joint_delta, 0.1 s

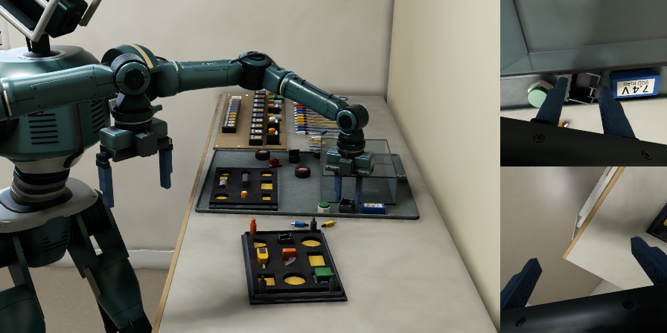R joints 111 22 -92 87 -71 97 -114, 465 -64 269, 0 0 -100, 0 100 0, 110. L joints 86 78 -101 71 94 -76 -74, 416 588 40, 0 0 -100, 91 41 0, 39. Torso joints 357. Base. Camera 1443 -708 772, -68 63 -37, 68 73 0

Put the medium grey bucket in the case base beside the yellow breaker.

L486496497494504518498500 B500500500
